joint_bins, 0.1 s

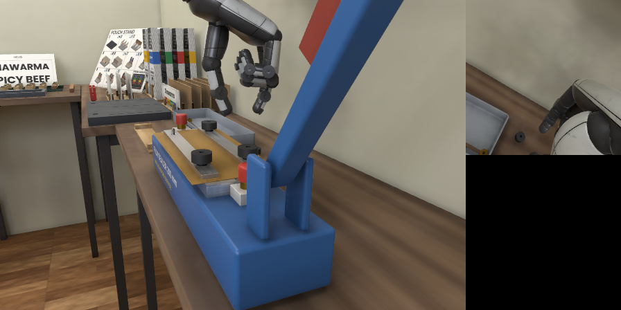R joints -5 3 93 -25 56 2, 662 49 102, 0 0 -100, 99 -12 0, 19, tips 21 38 176, 22 96 178, 9 61 105, -14 57 94, -30 56 84. Torso joints 204. Base. Camera 411 -507 205, 37 88 -31, 92 -39 0

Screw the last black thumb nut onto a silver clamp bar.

128 130 127 129 126 126 36 128 128 128 128 128 128 128 128 128 128 128 128 128 128 128 128 128 128 128
